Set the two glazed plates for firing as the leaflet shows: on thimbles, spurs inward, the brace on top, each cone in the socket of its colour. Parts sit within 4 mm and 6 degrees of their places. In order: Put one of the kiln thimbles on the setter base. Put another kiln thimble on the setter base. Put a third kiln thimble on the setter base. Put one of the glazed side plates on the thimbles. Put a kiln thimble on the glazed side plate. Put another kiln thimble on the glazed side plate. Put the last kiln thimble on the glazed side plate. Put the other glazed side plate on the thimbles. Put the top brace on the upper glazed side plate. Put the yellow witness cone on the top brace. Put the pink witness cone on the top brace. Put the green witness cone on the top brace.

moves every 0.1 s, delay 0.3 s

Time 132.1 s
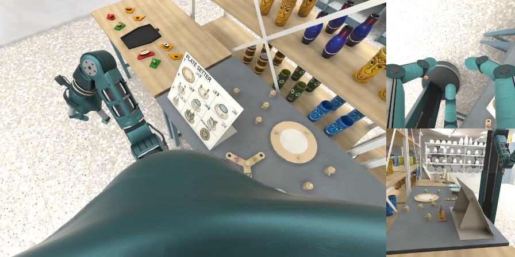C563 R410638333479598507587515548052t500466652i530517653m470517652e466627292

B503500496
B505500486
B509500477
R500501504 B513500469
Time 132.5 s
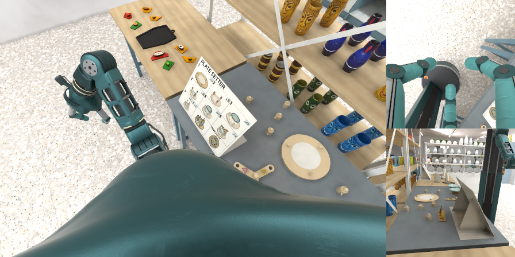C563 R410638333479598507587515548052t500466652i530517653m470517652e465627294

R500502505 B516500461
B520500454
B523499446
R502499500 B526499439
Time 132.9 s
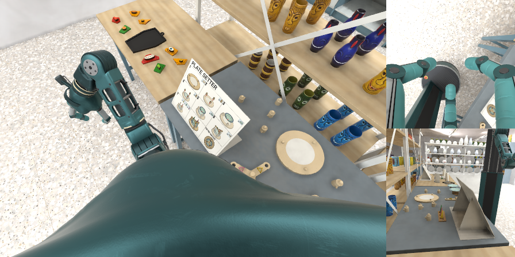C563 R410638333479598507587515548052t500466652i530517653m470517652e464627294

B528499434
B531498429
R500501502500501500500 B533498423
R501500501 B534498419
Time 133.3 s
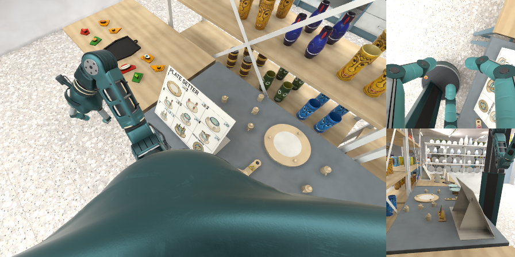C563 R410638334479598507586515548052t500466652i530517653m470517652e463627293

B535497417
B536497414
B537497414
B537497415
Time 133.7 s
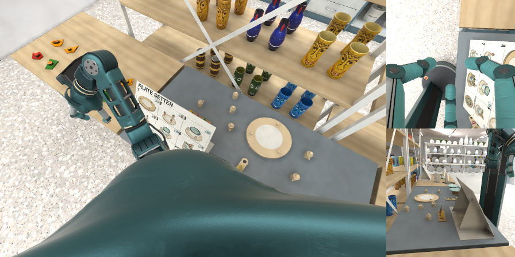C563 R411638333479598507587515547052t500466652i530517653m470517652e464627292

B536497415
B536497416
B535497420
B534497423
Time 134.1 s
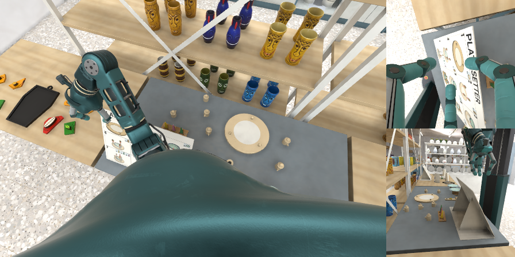C563 R410638333479598507587515547052t500466652i530517653m470517652e463627292

B531497428
B529497434
B527498440
B524498447
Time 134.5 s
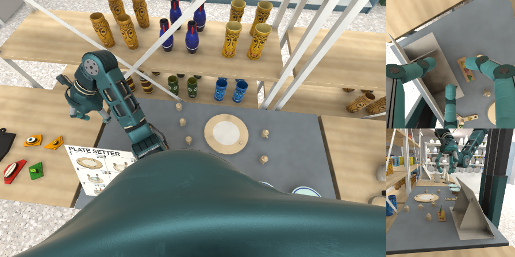C563 R410638333479598507587515547052t500466652i530517653m470517652e463627292

B521498452
R499500499 B518499459
B515499468
B511499475
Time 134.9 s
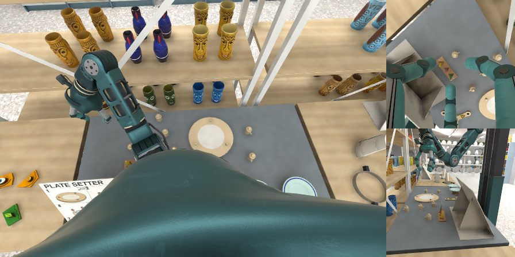C563 R410638333479598507587515547052t500466652i530517653m470517652e464627293

R500499498 B507499483
R499499497500499500500 B503499491
hold
hold
